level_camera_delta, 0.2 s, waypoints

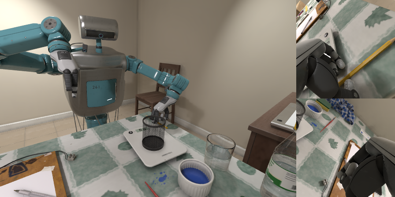R -240 144 449, 0 100 0, 54 0 -84, 0, tips 21 44 80, 17 47 124, 6 44 74. L 69 339 634, 0 100 0, 78 0 62, 16, tips 17 -26 107, 17 -70 108, 6 -43 74. Camera 346, 1 32 95, 100 -3 0

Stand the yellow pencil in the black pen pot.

R500500500t500501500i499501501m500500500 L501508500500500500503t500503499i500504500m500499500
